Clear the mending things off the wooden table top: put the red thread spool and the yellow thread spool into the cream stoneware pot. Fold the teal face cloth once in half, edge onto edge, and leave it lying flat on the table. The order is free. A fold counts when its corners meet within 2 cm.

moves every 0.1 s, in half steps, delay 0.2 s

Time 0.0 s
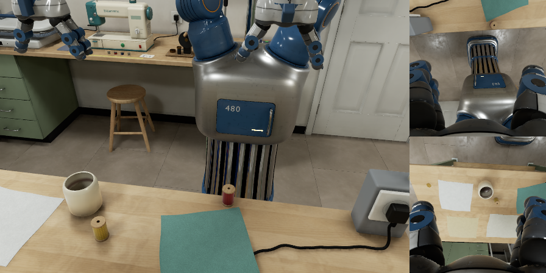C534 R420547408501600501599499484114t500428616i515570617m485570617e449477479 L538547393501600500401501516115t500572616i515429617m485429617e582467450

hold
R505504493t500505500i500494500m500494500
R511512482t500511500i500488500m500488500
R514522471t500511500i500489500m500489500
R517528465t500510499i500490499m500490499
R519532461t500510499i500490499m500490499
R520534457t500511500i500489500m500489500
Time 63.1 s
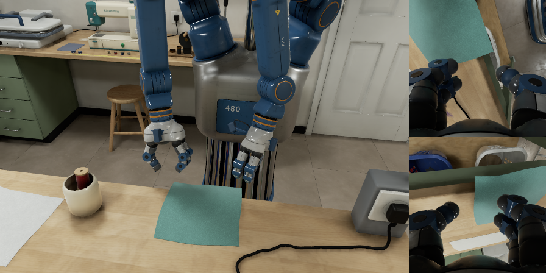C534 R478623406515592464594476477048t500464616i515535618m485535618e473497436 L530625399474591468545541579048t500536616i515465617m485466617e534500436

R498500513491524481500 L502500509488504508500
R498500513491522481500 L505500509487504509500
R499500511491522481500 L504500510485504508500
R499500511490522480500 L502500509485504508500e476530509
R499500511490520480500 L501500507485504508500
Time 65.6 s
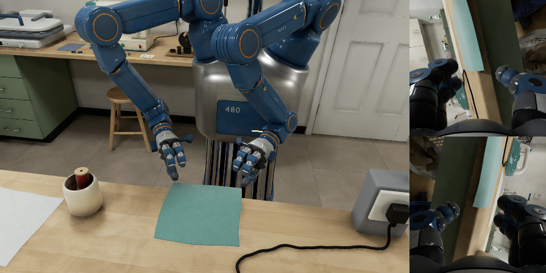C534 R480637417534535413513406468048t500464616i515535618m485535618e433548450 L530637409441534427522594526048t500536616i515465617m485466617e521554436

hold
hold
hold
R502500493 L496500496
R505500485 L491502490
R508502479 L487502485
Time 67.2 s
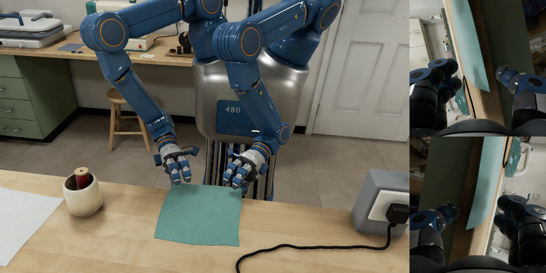C534 R484639405535534412512406468048t500464616i515535618m485535618e438550445 L522640399440533427521594526048t500536616i515465617m485466617e521552435

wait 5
Rt500505500i500495500m500495500 Lt500495500i500505500m500505500
hold
Ri500495500m500495500 Lt500495500i500505500m500505500
Rt500505500i500494500m500494500 Lt500495500i500505500m500505500
Rt500505500i500494500m500494500 Lt500495500i500505500m500505500
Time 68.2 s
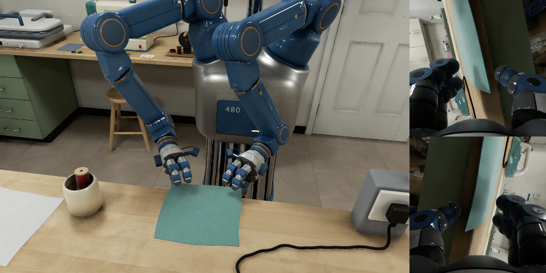C534 R484639405535534412512406468042t500467616i515532618m485532618e438550445 L522640399441533427521594526042t500533616i515468617m485468617e521552435

Ri500494500m500494500 Lt500495500i500505500m500505500
Rt500505500i500494500m500494500 Lt500495500i500505500m500505500
Rt500505500i500494500m500494500 Lt500495500i500505500m500505500
Rt500505500i500494499m500494499 Lt500495500i500505500m500505500
Rt500505500i500494499m500494499 Lt500495500i500506500m500505500
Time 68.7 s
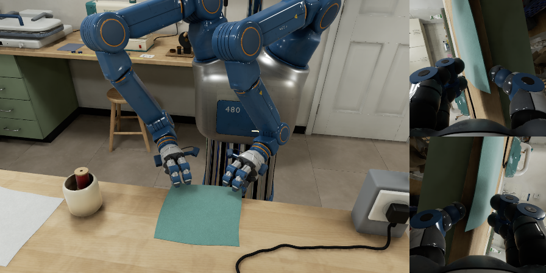C534 R484639405535534412512406468029t500473616i515525618m485525618e438550445 L522640399441533427521594526029t500526616i515474618m485475617e521552435

Rt500505500i500494500m500494500 Lt500495500i500506500m500505500
Rt500505500i500495500m500495500 Lt500495500i500506500m500505500
Rt500505500i500495500m500495500 Lt500495500i500506500m500506500
Rt500505500i500493502m500493502 Lt500495500i500507501m500506500
Rt500505500i500493502m500493502 Lt500494500i500508502m500507502
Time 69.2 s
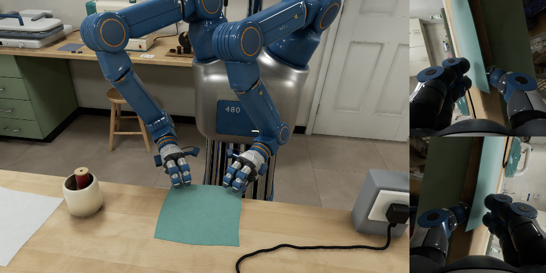C534 R484639405535534412512406468014t500480616i515517618m485517618e438550445 L522640399441533427521594526016t500519616i515482618m485481618e521552435

Rt500505500i500492500m500492500 Lt500494500i500508501m500507502
Rt500505500m500493499 Lt500494500i500508499m500508500
Rt500505500i500495498m500494498 Lt500494499i500507497m500508498
Rt500506500 Lt500493499
Rt500503499m500499500 Lt500498499m500503499
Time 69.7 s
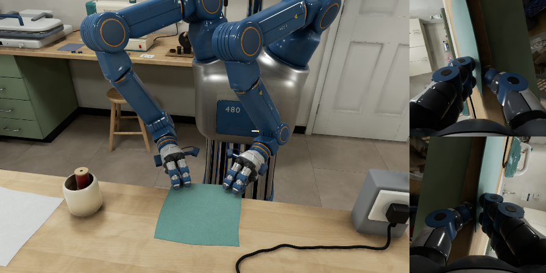C534 R484639404535534412512406469002t500486616i515510620m485511621e438550445 L522640399440533427521594526002t500513617i515489621m485487621e521552435

Rt500502498 Lt500495497i500503499m500505498
R500500500t500506497i500498499m500496498 Lt500491494i500507497m500510496
Rt500510495i500495498m500492497 Lt500487492i500510495m500512494
Rt500513493i500492496m500489495 L500502500m500512494
Rt500513492i500491495
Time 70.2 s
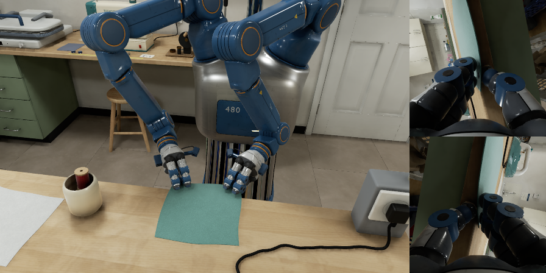C534 R484639405535534412512406469000t500488617i515510620m485512621e438550445 L522639399440533427521594525000t500511617i515491620m485489621e521552435

hold
hold
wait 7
R500490500504498499500 L500490500504500499500
R500478500509498498500 L499478499510500496500
R500472497513500496500m500490495 L497476500513500496500
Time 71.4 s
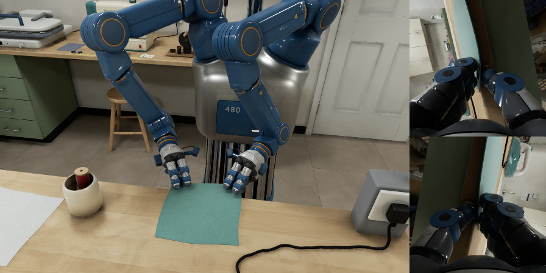C534 R484639405535534413512406468000t500488617i515510620m485511621e438550445 L522639399440533427521595525000t500510617i514491620m485489621e521552435

R499472496516500497500 L499476501517500498500
R500474497517500498500 L499474499519500497500
R502474496517500498500 L499474496519500497500e500444503
R500474494519500497500 L500476494520500498500e503446503
R497474494521500497500 L500476494521500497500
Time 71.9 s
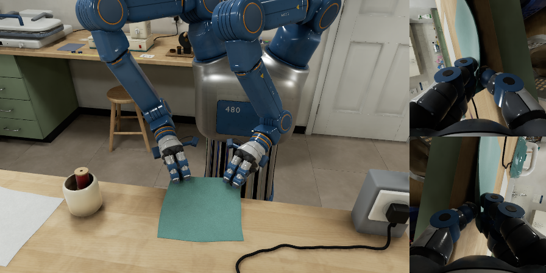C534 R484632404536545418510411456000t500489617i516511620m485510621e438537444 L521632399442545432524589538000t500509616i514491620m484491620e521539435

R499476496521500497500 L499476493521500497500
R499476493521500497500 L498476491521500497500i501510495
R499478490521498497500 L499482490523500495500
R499480490521500497500 L499482490523500495500
R499482490523500498500 L499482490521500497500
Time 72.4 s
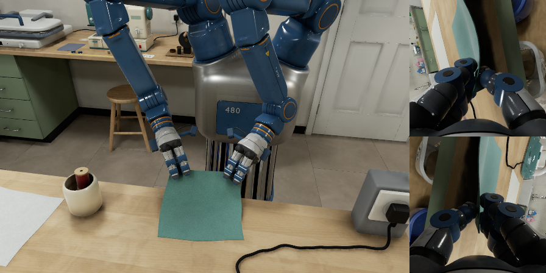C534 R484625402538559429507421439000t500489617i516511620m485511621e441521445 L521626397443559443526579556000t500508616i514490620m483492619e523523435

R499484490523500498500 L499482490521500497500
R499484490521500497500 L499484490521500497500
R499486490520500495500 L499484490521500497500
R498486491520500495500 L498484491520500495500e527464494
R498486491519498497500 L498486491519500497500e527468494
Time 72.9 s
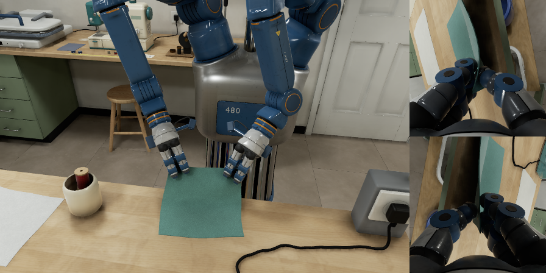C534 R484621399540571443505436424000t500489617i516511620m485510621e444510448 L521622394446572457529564571000t500508616i514490620m483493619e531510433

R499488493519498497500 L498488491517500498500e533474492
R499490493517500498500 L500488492517500498500e534476490
R499490493514500498500 L502488493516500497500
R499492493513500499500 L500490494513500496500
R496494496 L500494497507500499500
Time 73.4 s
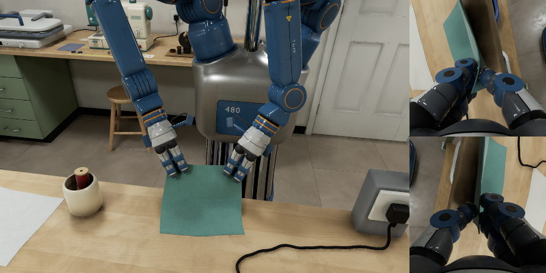C534 R483617396542579456504450413000t500489617i516511620m485511621e439508453 L520619391448580470530550581000t500508616i514490620m483493619e540501431

hold
hold
hold
hold
hold
hold
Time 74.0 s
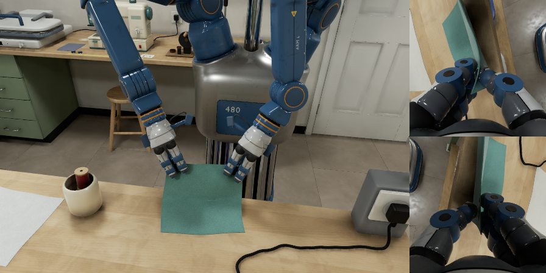C534 R483617395543581459503454411000t500489617i516511620m485511621e434512457 L520618391449582473531546583000t500508616i514490620m483493619e544499429

hold
R502500496506500497500t500511493m500491495 L499500499506498500500t500492495i501509496m502506497
R499500490511500498500t500510494i500492496m500492496e465548524 L497500494510498499500t500493496m502505498
R495500486513500499500t500509495i500492497e469550517 L496500490513498499500t500494496i502507497
R497500484514498498500i500493497m500492497 L498500489516498499500m502504498
R498500483516498497500t500508495 L498500489517498498500t500495496i501506497
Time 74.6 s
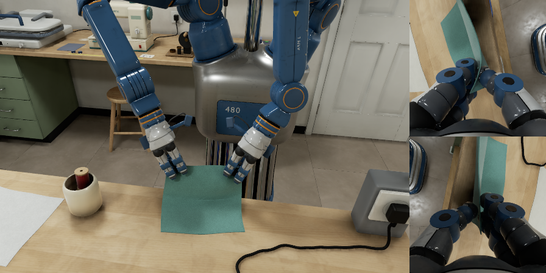C534 R482617394544583464503459409000t500489617i516511620m485511621e430517460 L520618390449583477530542586000t500508616i514491620m482493619e546499428

R498502483517498498500t500508495m499493497 L499500484517496498500t500495497
R499500482517496498500 L498498483517496498500
R498502480519496497500t500509495 L497500484519498497500i500506497m503502499
R498502480520498498500i499496498m500494497 L497502484519498497500
R498502480520498498500 L498502486520496498500
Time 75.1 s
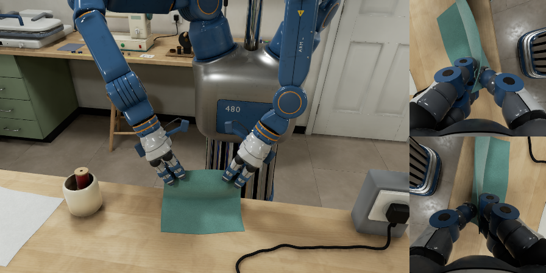C534 R482617388546586479505474404000t500488618i516509620m485510621e428528459 L519618386451587490528527592000t500508615i515490620m482494619e553500424

R500504479517496498500 L498504486520496498500
R498508480517496498500m500495498 L499508484520496498500
R497512479518498499500i500496498 L499510484518498499500
R498514480518498499500 L499514484517498498500
R499516482517498498500 L499516484517498498500
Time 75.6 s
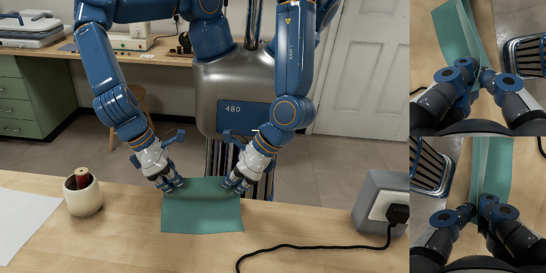C534 R481619382549587496507492401000t500487618i515509620m485510620e433535451 L519620381453588505526508596000t500508615i515490620m482494619e548506422

R501516483516498499500 L499516487516498499500
R501516486513498499500 L501516489513498499500
R501514489510498499500 L499514490510498499500
R499508493506500500500 L499508496506498500500
L500502500
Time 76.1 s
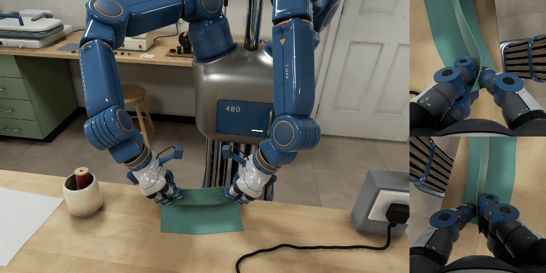C534 R481624377550586510509507401000t500488618i516509620m486511621e441543442 L519625377455587517524493597000t500508615i515490620m482494618e546517419

L500500503500500500500
hold
hold
hold
R499502496503498500500 L500502494
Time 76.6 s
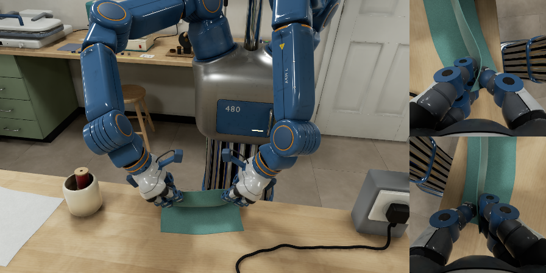C534 R481624377550586512509508401000t500488618i516509620m486511621e443545440 L519626377454587519524492597000t500508615i515490620m482494618e546519418

R498506491504498502500 L499508490503500500500
R498512486504498502500 L499512487506500500500
R497512481503498500500 L501514483504498499500
R497514481503498500500 L501514483503498500500
R497514481501498501500 L499516484i500507497m503502499
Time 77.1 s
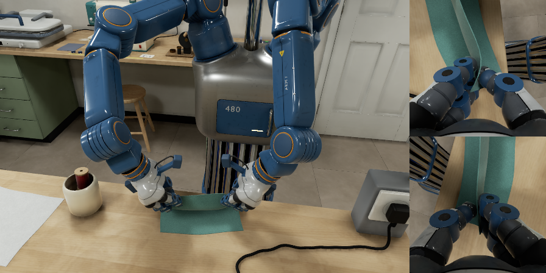C534 R480626374549586515511511401000t500488618i516509620m486511621e446548437 L518628375454587521524489597000t500508615i515490620m482494618e546523417

R498516483500498500500 L499516487500498500500t500495498
R498516486500498500500 L499516487
R498514489 L501512489500498500500t500494497
R498510491500498500500 L500512492500496500500
R500506494
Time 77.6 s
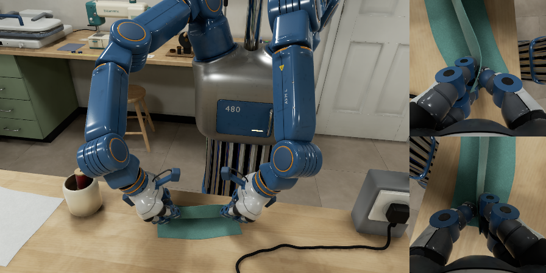C534 R479631369549585517513512402000t500488618i516509620m486511621e456555432 L518633370454586521522488597000t500507616i516490620m481494619e548531415

hold
hold
hold
Rt500506496i500499499m499496498 L499500499t500498498i499504498m504501499
R499500499t500494499i500509501m499506500 L500500497t500510501i499493500m504490502
R500498497t500482499i499519499m499516498 L500498497t500523501i499483499m504481500
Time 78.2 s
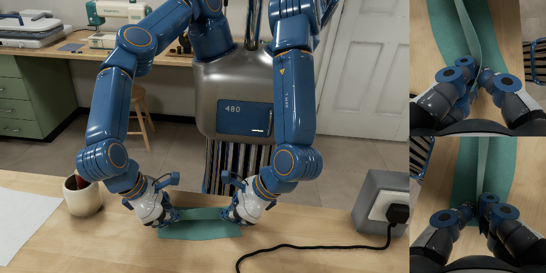C534 R479632368549585518513512402000t500488617i516509620m486511621e459557431 L518633370454586520521488597000t500507616i516490620m481493619e548532414

R500498497t500479499i499520497m499522497 L500496497t500524500i499477497m502475498
R500496497t500484499i500520497 L499496496t500518500m501478498
R500496497t500490499 Lt500512499
R500496497m500508499 L499498499i500492499
R500498497t500497500
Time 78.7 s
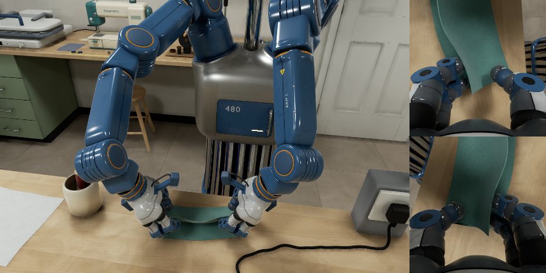C534 R479631367549585518513513402035t500469616i515527618m485528618e460557430 L518633368454586520521488597035t500530616i515473618m485473618e548533414

hold
hold
hold
hold
hold
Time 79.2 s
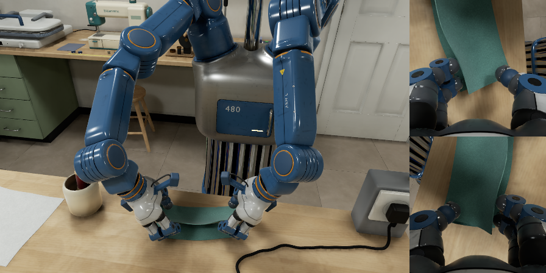C534 R479631367549585518513512402045t500466616i515533617m485533618e461558430 L518633368454586520521488597045t500535616i515467617m485467618e548533414

R500498497496500501500t500497500i500503500m500502500 L500498497494500500500t500502500i500497500m500497500
R499496493490500501500t500492500i500508500m500508500 L500496494492500500500t500508500i500491500m500491500
R498494491490500501500t500487500i500514500m500513500 L497494494492500500500t500513500i500486500m500486500
R498494491490500501500t500483500i500517500m500517500 L496494493492500500500t500517500i500483500m500483500
R499494493490500501500t500481500i500519500m500519500 L498494491490500501500t500519500i500481500m500481499
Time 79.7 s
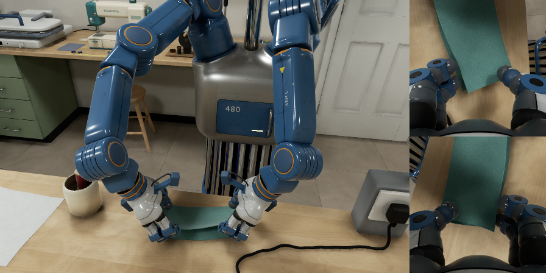C534 R479631366548586514513508401053t500461616i515537617m485537618e459556431 L518633367454587517521492598054t500539616i515463617m485463618e548532415

R499490496492500500500t500481500i500517500m500520500 L500490494490500501500t500519500i500480500m500480499
R499482499492500500500t500481499i500520499m500519499 L503482497492500500500t500519500i500481500m500481500
R496474501492500500500t500486499i500516499m500515499e468480515 L506474497492500500500i500485499m500485499
R490462507492500500500e459472524 L511462501490500501500m500491499
R485450511490500501500 L518450505490500501500t500504499
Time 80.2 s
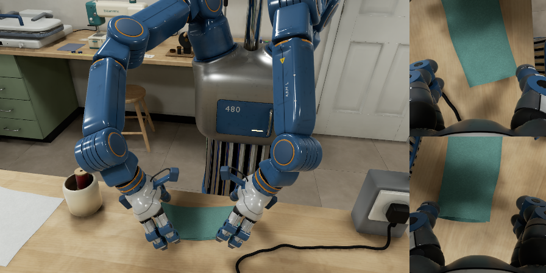C534 R478627364548587506513499401111t500432616i515566618m485566618e452551434 L518628365454588509521501598113t500568617i515433618m485433618e547525416

R482438516490500501500t500498500 L524440511492500500500i500499500
R479436522492500500500 L528438513492500500500e520432517
R478442523493500498500 L526442514493500501500e522438515
R479450522496500498500 L523450514e515450516
R484464515 L517464509
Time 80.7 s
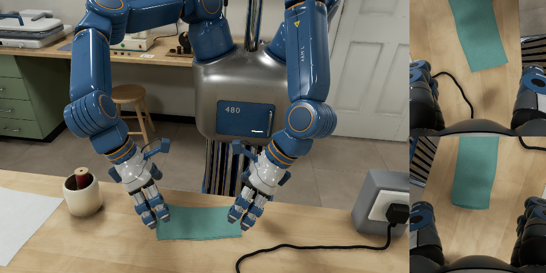C534 R474613368548588498513491401114t500428616i515571617m485571617e442540441 L523614367453588501520510597115t500572616i515429617m485429617e550511420

R490480509500500500500 L511480506
R496490504 L506490503
hold
hold
R504506504501502504500t500502500i500496500m500497500
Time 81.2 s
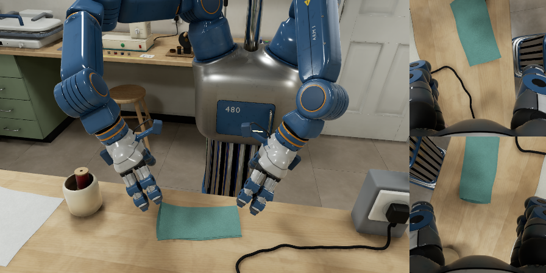C534 R471606371548588497513490401114t500428616i515571617m485571617e437534446 L527607369453588501520510597115t500572616i515429617m485429617e553502422

R508512506501502507500t500508500i500491500m500491500
R510514508499504511500t500512500i500488500m500488500
R510518508502506514500t500511500i500489500m500489500
R512520508503506516500t500511500i500489500m500489500
R512522508502506517500t500511500i500488500m500489500
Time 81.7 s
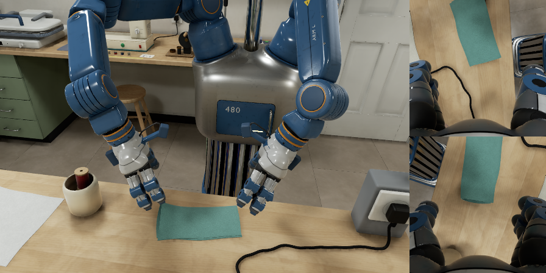C534 R472609372542591497511491401101t500437616i515561618m485560618e437532446 L527608369453588501520510597115t500572616i515429617m485429617e553503422

R514524509501506518500t500511500i500489500m500489500
R514524509501506518500t500510500i500489500m500489500
R512524508503506519500t500511500i500488500m500489500e521492484
R510526508503508519500t500511500i500488500m500489500
R510528508502508520500t500511500i500488500m500488500
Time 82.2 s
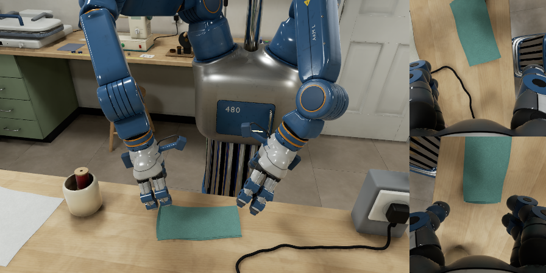C534 R476615374526597497506495400071t500452616i515545618m485546618e442527442 L527608369453588501520510597115t500572615i515429617m485429617e553503422

R511526506502506520500t500512499i500488499m500487499
R511526506503506519500t500513499i500487499m500487499
R510526505502506517500t500513500i500487500m500487500
R507524505501504513500t500512500i500489500m500489500
R507520505501504510500t500503499i500498499m500497499
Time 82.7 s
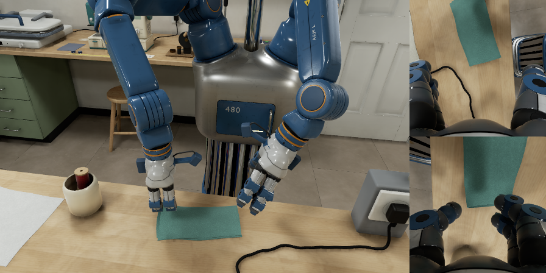C534 R479624376506600498500498400034t500471616i515527617m485528618e451526435 L527608369453588501520510597115t500572615i515429617m485429617e553503422

R504516504501502507500t500502500i500498500m500497500
R506512503t500502500i500499500m500498500
R503508503t500504499i500497499m500496499
Rt500502500i500499500m500499500
Rt500502499i500498499m500497499
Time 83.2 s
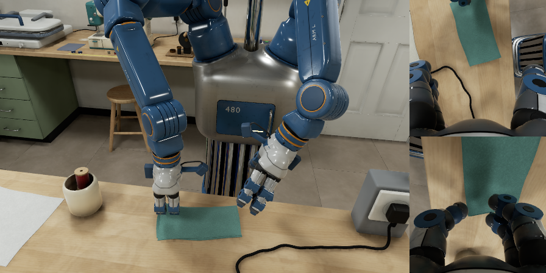C534 R480628377501600499498499400023t500476616i515522617m485522618e454527433 L527608369453588501520510597115t500572615i515429617m485429617e553503422

Rt500501500i500499500m500499500
hold
Rt500503499i500498499m500498499
R499498499t500500501i500499500m500499500
R499498496t500501500
R497500494t500503499i500498500m500497499
R496502496t500499500i500500501m500501500
R495504494
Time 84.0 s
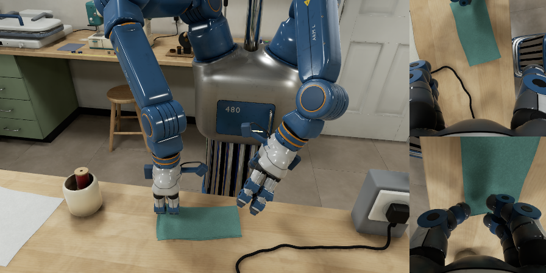C534 R480628376501600499498499400017t500479616i515520617m485519617e455527433 L527608369453588501520510597115t500572615i515429617m485429617e553503422

R495504494t500498501
R496506496
R497508497
R499510499
R499510499
